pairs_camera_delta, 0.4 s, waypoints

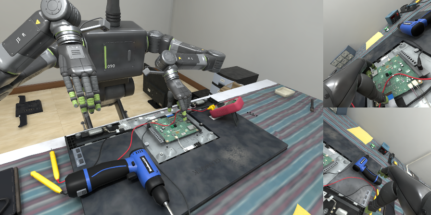R -199 -29 498, -8 85 53, 55 48 -69, 96, tips 15 -12 123, 21 106 124, 4 106 125, -13 107 122, -28 104 102. L 63 25 739, 2 92 40, -55 -33 77, 61, tips 15 6 125, 15 -96 126, 6 -44 74, -10 -40 65, -22 -39 59. Camera 477, 8 -85 -53

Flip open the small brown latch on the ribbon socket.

R: position x=+0 y=+0 z=+0 rotation rx=-0.1 ry=+0.0 rz=+0.0 | L: position x=-1 y=-2 z=+4 grip=-12 thumb thumb_x=+0 thumb_y=-6 thumb_z=-1 index index_x=+0 index_y=+4 index_z=-1 middle middle_x=+0 middle_y=+0 middle_z=+0 ring ring_x=+0 ring_y=+0 ring_z=+2 little little_x=+0 little_y=+0 little_z=+1
